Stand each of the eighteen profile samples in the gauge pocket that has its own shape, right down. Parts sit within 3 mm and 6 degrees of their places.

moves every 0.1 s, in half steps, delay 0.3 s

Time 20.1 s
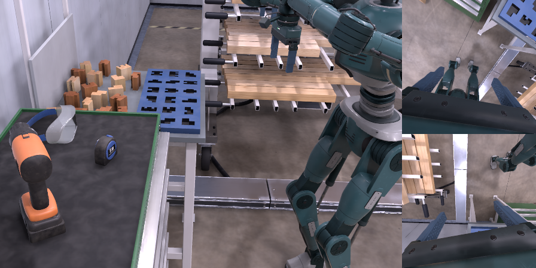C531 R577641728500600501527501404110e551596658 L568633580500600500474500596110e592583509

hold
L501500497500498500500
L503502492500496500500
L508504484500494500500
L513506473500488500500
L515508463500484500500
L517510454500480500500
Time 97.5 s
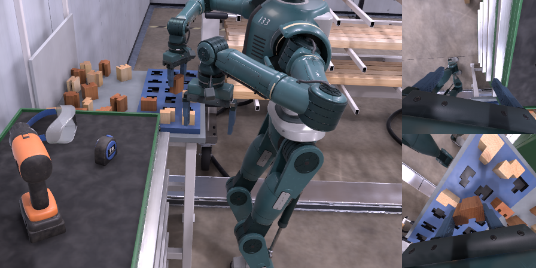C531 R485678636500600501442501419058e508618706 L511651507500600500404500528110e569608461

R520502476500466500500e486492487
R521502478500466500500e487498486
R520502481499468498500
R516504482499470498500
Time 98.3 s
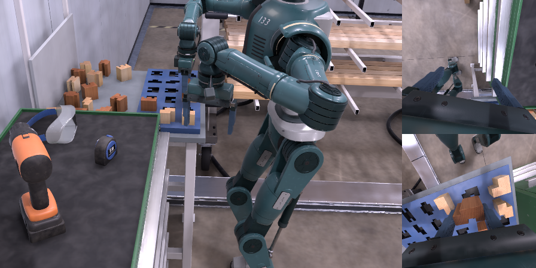C531 R493679626500600501491501400058e503618700 L511651507500600500404500528110e569608461

R502540499
R502532499500500500500
R500524500
R498516501
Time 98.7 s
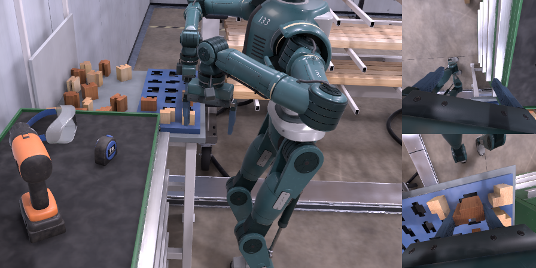C531 R495686625499600501501501400058e502621698 L511651507500600500404500528110e569608461

hold
R501502502
hold
R500500500
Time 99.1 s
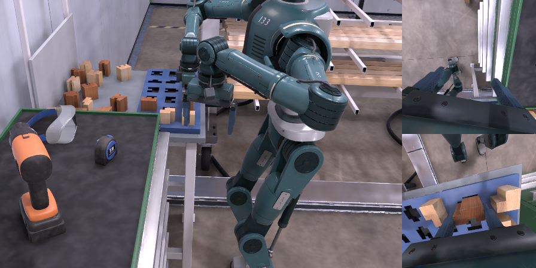C531 R495692624499600501501501400058e502624698 L511651507500600500404500528110e569608461

hold
R500504500
R500506500
R502508499
R503508501
R501506502
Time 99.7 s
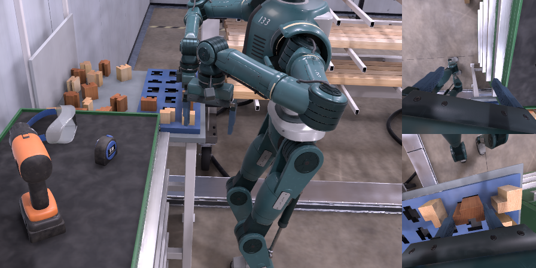C531 R495692625500600501501501400058e502624698 L511651507500600500404500528110e569608461

hold
R500500500
hold
hold
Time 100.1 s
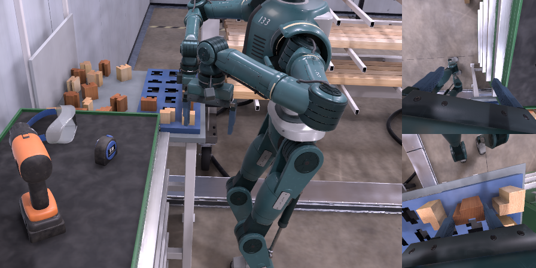C531 R495694625499600501501501400058e503625698 L511651507500600500404500528110e569608461

R500504500
R497508499
R497510499
R500512500
R500510500
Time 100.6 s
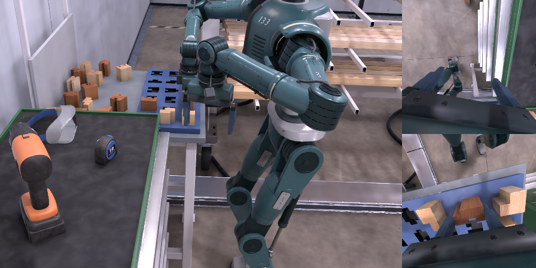C531 R495695625500600501501501400058e503625698 L511651507500600500404500528110e569608461

R500508500
hold
R500502500
hold
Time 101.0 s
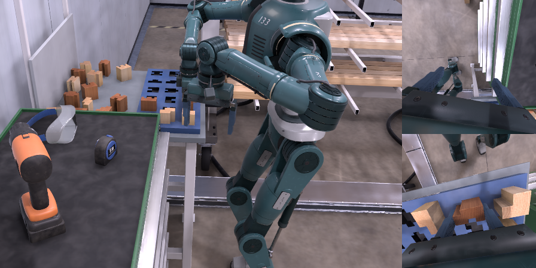C531 R495697625500600500501500400058e503627698 L511651507500600500404500528110e569608461

hold
R500502500500500500514
R500502500500500500513
hold
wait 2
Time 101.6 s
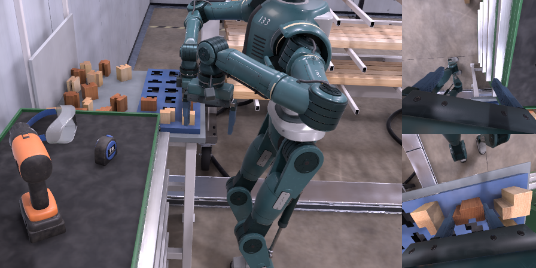C531 R495698625499600501501501400063e503627697 L511651507500600500404500528110e569608461

hold
R500480500
R499458498
R493442499
R483440496501500502497
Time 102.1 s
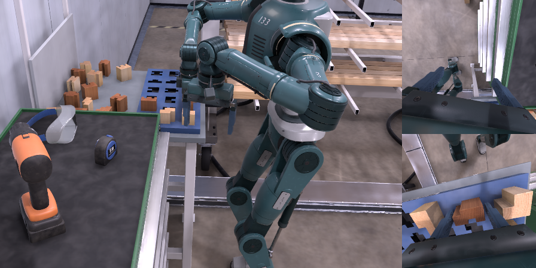C531 R495697625500600501501501400071e503627697 L511651507500600500404500528110e569608461

R451454486500502504500
R418474476501506508500
R404486473502506510500e472486460
R400492473500506511495e474488459
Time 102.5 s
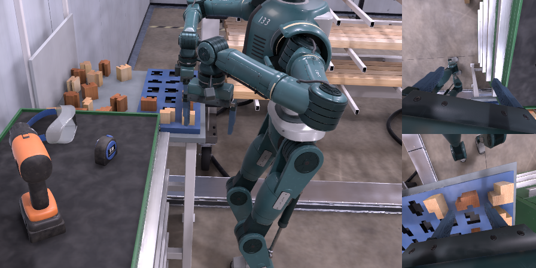C531 R492685624498600501501501400068e502622698 L511651507500600500404500528110e569608461

R396496474500506511500e476492458
R397500472500506511500
R397502472500506511500
R397500472500504511500
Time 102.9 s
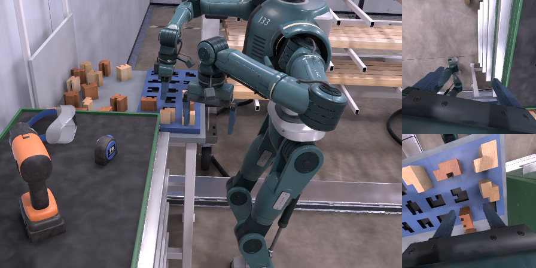C531 R471682618491600502495501400063e496618690 L511651507500600500404500528110e569608461

R402500474501504513500
R409502475501506513500
R417504478500506511500
R426506479499504509500
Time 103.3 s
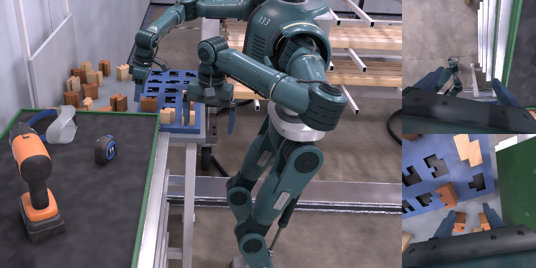C531 R448682611484599503491501400063e491618678 L511651507500600500404500528110e569608461

R436508481501502508500
R443510483501502508500
R453514487500502506500
R468516492500502504500
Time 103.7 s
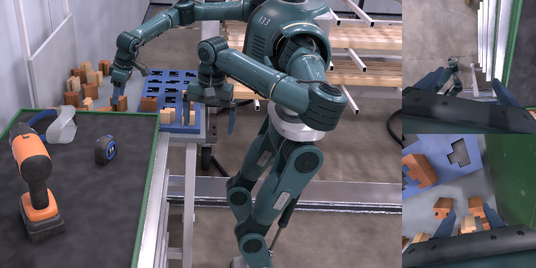C531 R431683606478598504487501401063e488619665 L511651507500600500404500528110e569608461

R483518496
R493518499
R500512500
hold
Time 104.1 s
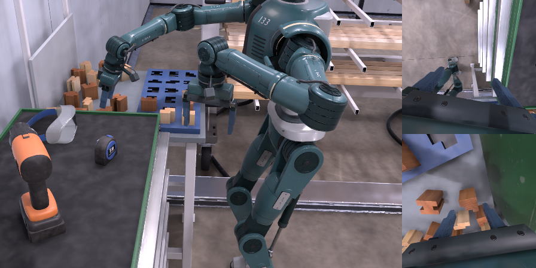C531 R422686604475597504486501401063e487621655 L511651507500600500404500528110e569608461

hold
hold
R500508500
R501518502
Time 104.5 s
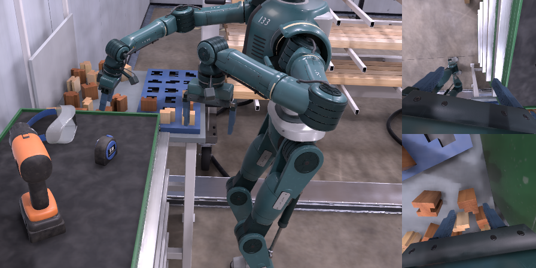C531 R422688604475597504486501401063e488622654 L511651507500600500404500528110e569608461

R499528503
R499534503
R500532500
R500530500
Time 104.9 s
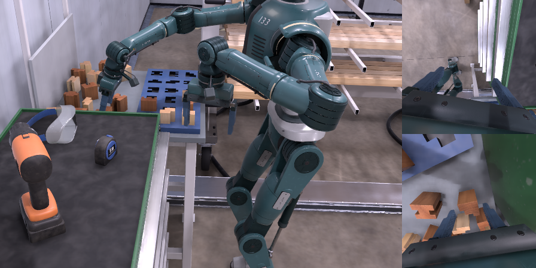C531 R422690604474597504486501401063e488623654 L511651507500600500404500528110e569608461

R500522500
R500516500
R499508498
hold
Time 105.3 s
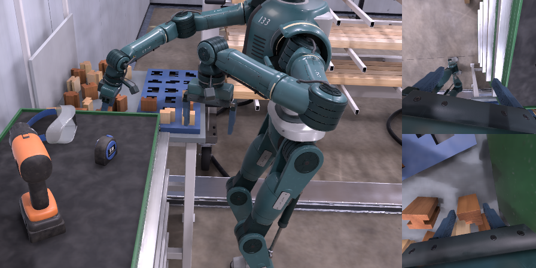C531 R421697604475597504486501401063e488627652 L511651507500600500404500528110e569608461

hold
R501500502500502500495
hold
R500500500500500500495
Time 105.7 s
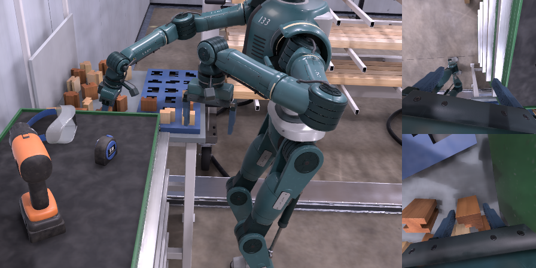C531 R421699604474597504486501401063e489628651 L511651507500600500404500528110e569608461

R500500500500500500495
R500500500500500500495
R500500500500500500495
R500500500500500500495
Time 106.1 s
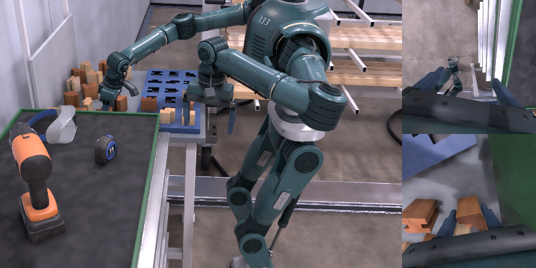C531 R421699604474597504485501401052e489628652 L511651507500600500404500528110e569608461

R500500500500500500495
hold
hold
R500500500500500500495
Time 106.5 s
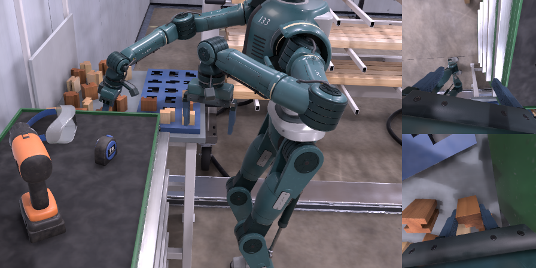C531 R421699604474597504485501401046e489628652 L511651507500600500404500528110e569608461

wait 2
R498480501
R498460501
R499444498
R504436498
R514434512500504500500
R526440530500512500500
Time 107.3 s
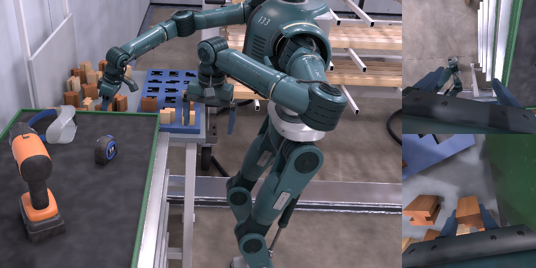C531 R421693604474597505485501401046e488626653 L511651507500600500404500528110e569608461

R539462555500522500500
R549484575500528500500
R555500585499532498500
R556504587501534497500
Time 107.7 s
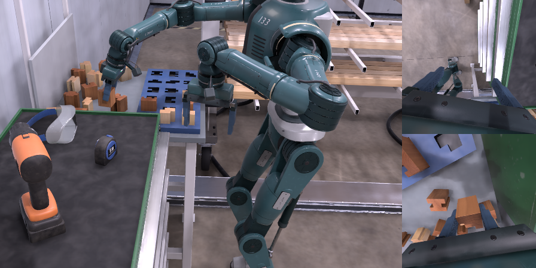C531 R425680609474596506479500402046e487618660 L511651507500600500404500528110e569608461

R561504587501534497500
R562504587500532500500
R562508585500532500500
R559508584501534497500
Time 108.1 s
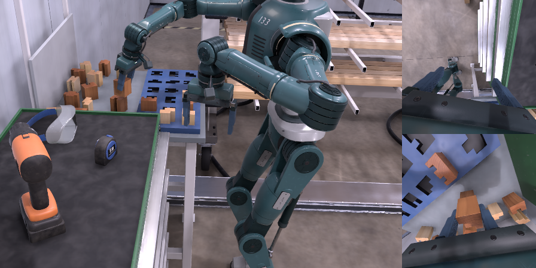C531 R437679627477596512456501410046e492616680 L511651507500600500404500528110e569608461

R558508582501534497500
R560508581502532499500
R560508581500532500500
R558508582499532498500
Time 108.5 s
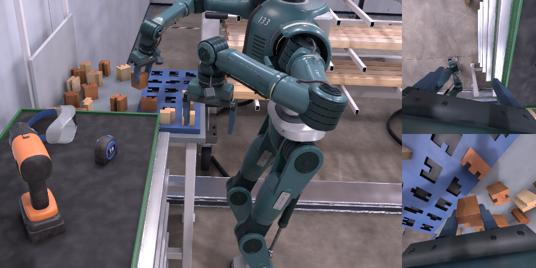C531 R450680646480596517435500424046e500616697 L511651507500600500404500528110e569608461

R560508581499532498500
R562508580502532499500
R559506579502532499500
R557506578500532500500
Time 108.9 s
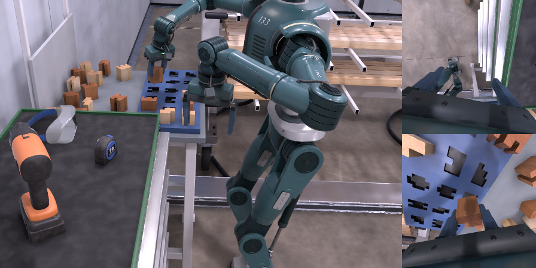C531 R464682664485597521418500442046e513616711 L511651507500600500404500528110e569608461

R556508576500532500500
R555512574499530498500
R553512569499528498500
R549510564502526499500
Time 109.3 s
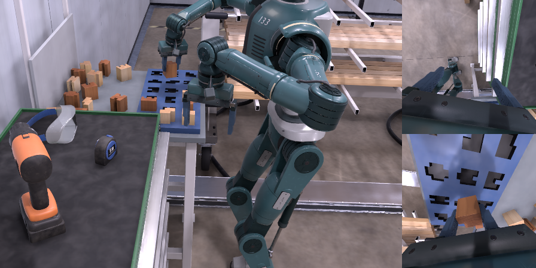C531 R477683682491596525407500464046e529615722 L511651507500600500404500528110e569608461

R544510558502524499500
R537512552500520500500
R532512545500518500500
R528512536500516500500
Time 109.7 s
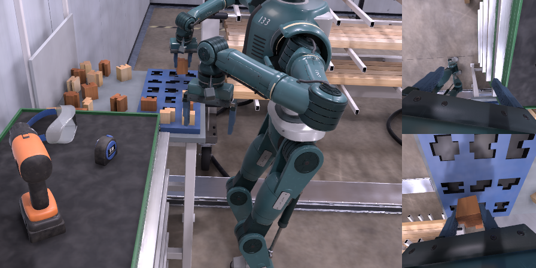C531 R488686697497596526401501485046e544614728 L511651507500600500404500528110e569608461

R522512526500512500500
R514516518500506500500
R508516508
R503514503
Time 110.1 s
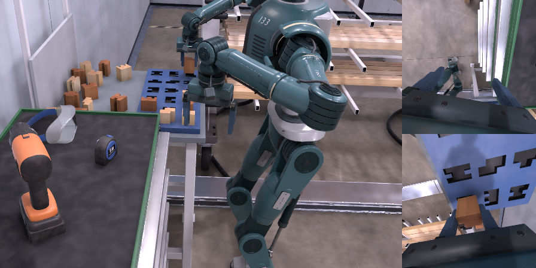C531 R495689706500597526400501498046e554612730 L511651507500600500404500528110e569608461

R500508500
hold
hold
R500504500
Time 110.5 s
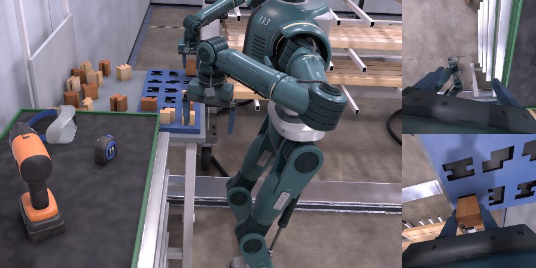C531 R496692708501597526400501499046e556612730 L511651507500600500404500528110e569608461

R500508500500502500500
R500508500
R500508500
R500506500
hold
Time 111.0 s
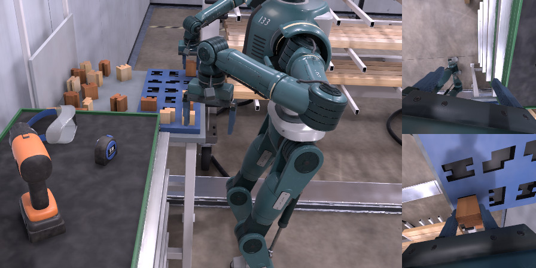C531 R496693708501597526400501500046e555612730 L511651507500600500404500528110e569608461

hold
R502504499
R502508499
R500510500
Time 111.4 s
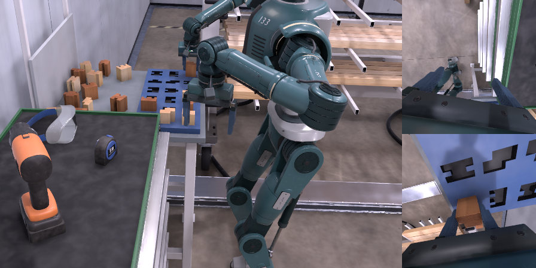C531 R496694708501597526400501500046e555612730 L511651507500600500404500528110e569608461

R501512502
R501510502
R500508500
hold
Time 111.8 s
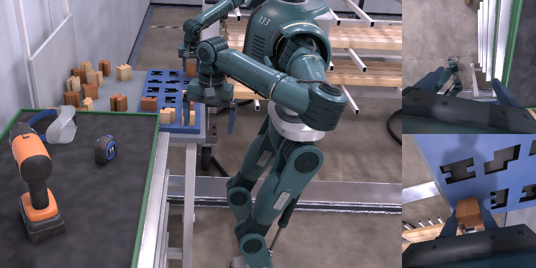C531 R497696708501597526400501500046e554612730 L511651507500600500404500528110e569608461

R500502500
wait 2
R500502500500500500514
R500502500500500500512
hold
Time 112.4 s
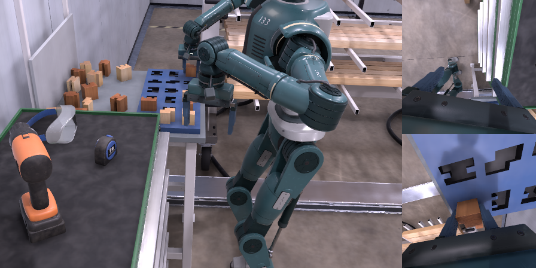C531 R497697708501597526400501500046e554613730 L511651507500600500404500528110e569608461

hold
hold
hold
R500480500
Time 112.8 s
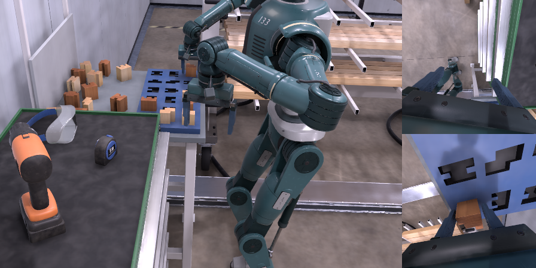C531 R497698708501597526400501500058e554613730 L511651507500600500404500528110e569608461

R500458500
R498442501500498500500
R487438501502494499504
R451454497502486499500
R414474493502476499508
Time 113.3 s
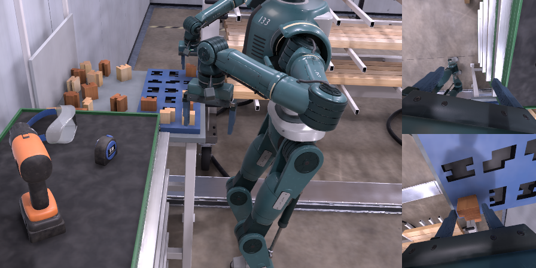C531 R497691708501597526400501500058e556612730 L511651507500600500404500528110e569608461

R399488493504472500500
R400494494504472500504e426506484
R401496496503470501500e429498480
R397496498503470503500e428500474
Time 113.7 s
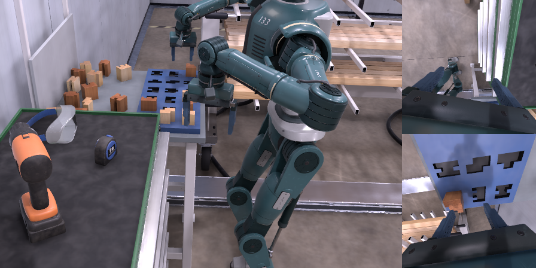C531 R484683707497596527401501486066e550612729 L511651507500600500404500528110e569608461

R394498495503470503500e429506469
R393498493503470503500e431510464
R402502494503472503500e437510464
R411506494503474503500e441506462
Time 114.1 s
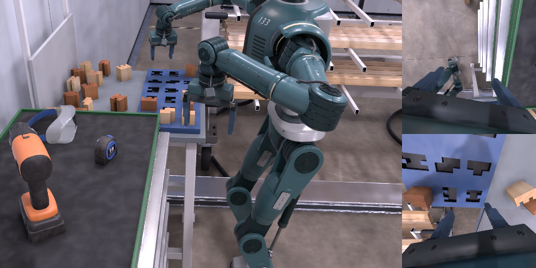C531 R461682706491595528406501465070e534613724 L511651507500600500404500528110e569608461

R415506494503476503500
R422506494502478504500
R434508493502480504500
R446510495503484503500
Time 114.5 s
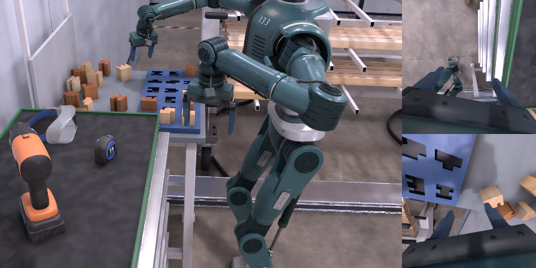C531 R439682704484595528416501446070e519615716 L511651507500600500404500528110e569608461

R457514496501488502500
R467516499501490502500
R483516501
R496516500
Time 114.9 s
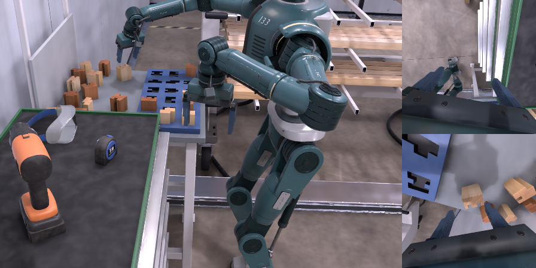C531 R426684703479594526424501435070e509617708 L511651507500600500404500528110e569608461

R500512500
R500504500
hold
hold
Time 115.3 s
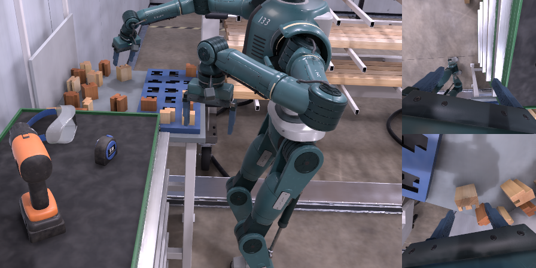C531 R422687702477594526426501432070e506619704 L511651507500600500404500528110e569608461

R501508502
R502518504
R502528504
R501532502
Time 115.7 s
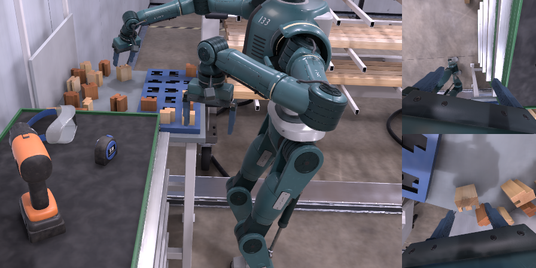C531 R422688702477594526426501432070e506619704 L511651507500600500404500528110e569608461

R500534500
R500530500
R499524498
R500516500
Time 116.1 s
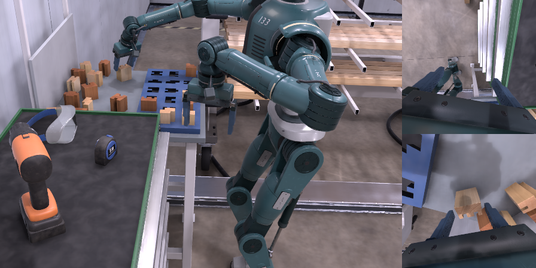C531 R423694703477594526426501433070e506622703 L511651507500600500404500528110e569608461

R500508500
R500502500
hold
R500500500500500500495
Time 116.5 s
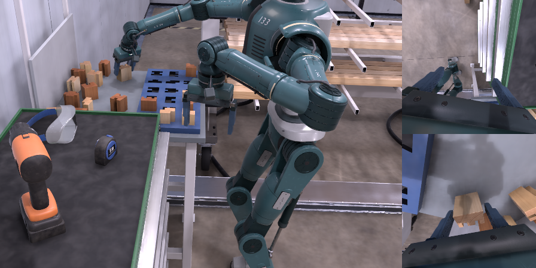C531 R423699703477594526426501433070e505624702 L511651507500600500404500528110e569608461

hold
hold
R500500500499500498495
hold
R500500500500500500495
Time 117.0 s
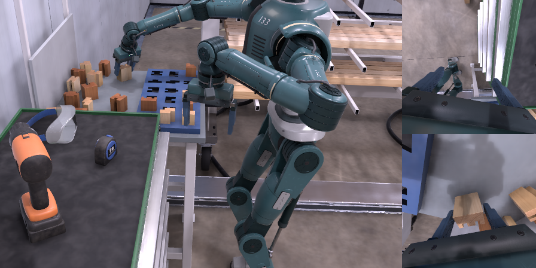C531 R422699703477594526426501433065e505624702 L511651507500600500404500528110e569608461

hold
R501500502500500500495
hold
R500500500500500500495
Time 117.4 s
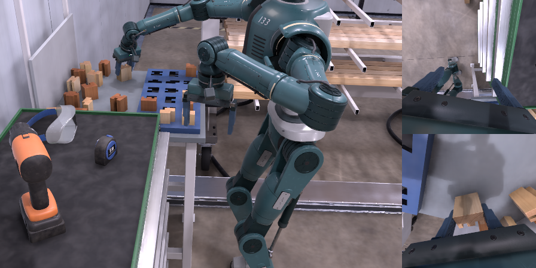C531 R422699703478594526426501433055e505624701 L511651507500600500404500528110e569608461

hold
hold
R500480500
R503462501500502500500
R506456504500508500500
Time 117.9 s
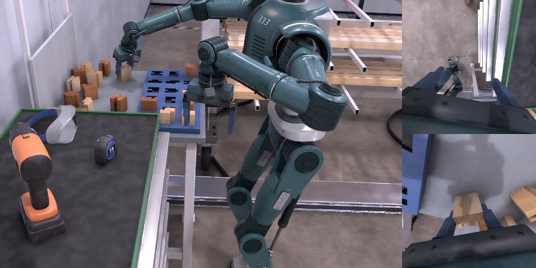C531 R423699703478594526426501433054e505624701 L511651507500600500404500528110e569608461

R512464503500516500500
R519474505500524500500
R526486504500532500500
R528492505500534500500
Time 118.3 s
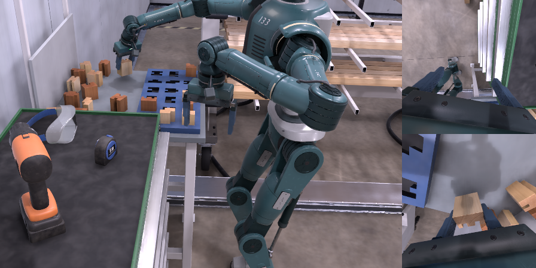C531 R424691704479594527423501436054e506621703 L511651507500600500404500528110e569608461

R531494506500536500500
R533494506500536500500
R532496504500536500500
R533496506500536500500
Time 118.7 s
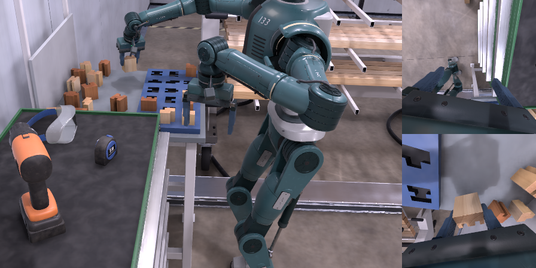C531 R429688705486594531410501456054e508619706 L511651507500600500404500528110e569608461

R532498504499534498500
R532498504499534498500
R531498502500536500500
R530498505500536500500
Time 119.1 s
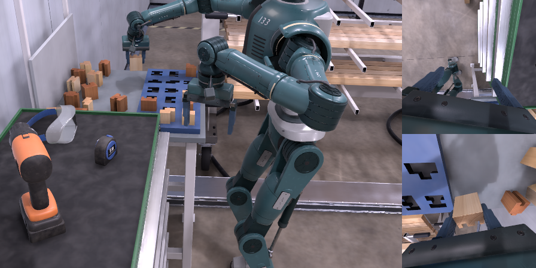C531 R437687706494594534402500483054e510619708 L511651507500600500404500528110e569608461

R530498505500536500500
R531498502500536500500
R531498502500534500500
R530498505499536498500
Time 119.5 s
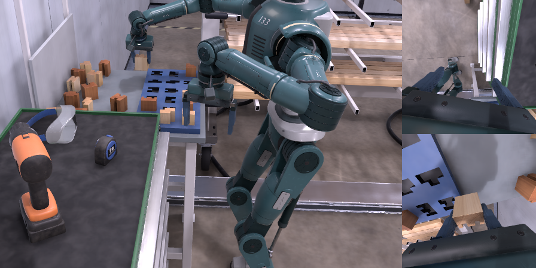C531 R444687707504594534401501510054e511619709 L511651507500600500404500528110e569608461

R532500504499536498500
R532502504500536500500
R532500504500534500500
R529498503500534500500
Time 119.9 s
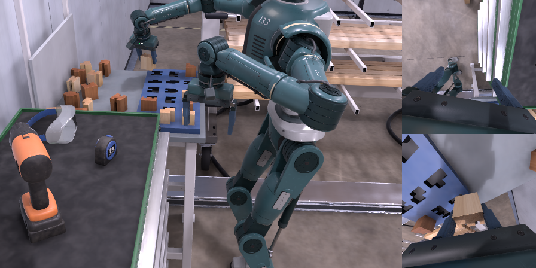C531 R450687707513594531407501537054e513619711 L511651507500600500404500528110e569608461

R529498503500536500500
R530500500500536500500
R531500502499536498500e515494511
R529500501499536498500e513492510
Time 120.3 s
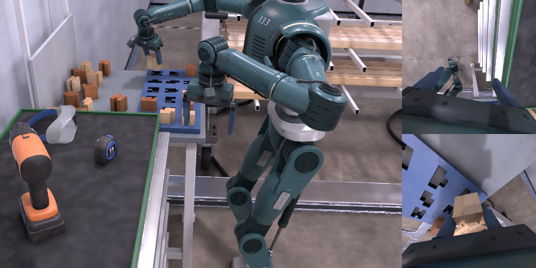C531 R457687708521594526421501561054e516619713 L511651507500600500404500528110e569608461

R527500502500536500500
R529502501500534500500
R529502501500534500500
R529502501500536500500
